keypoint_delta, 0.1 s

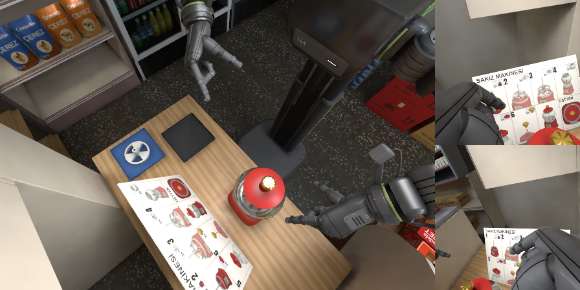R 7 332 288, 67 54 -51, -67 15 -73, 60, tips 13 -11 103, 13 88 104, 5 37 63, -9 33 56, -18 33 50. L 174 434 60, -36 85 39, 68 -4 73, 60, tips 13 11 103, 13 -88 104, 5 -37 63, -8 -34 56, -18 -33 50. Base. Camera 1667, -1 92 40, 100 1 0

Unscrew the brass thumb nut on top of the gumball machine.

R500500501498500496504499502t500500500i500501500m500500500r500500500l500500500 L475505518518511485511504505t500500500i500499500m500500500r500500500l500500500 B500500500
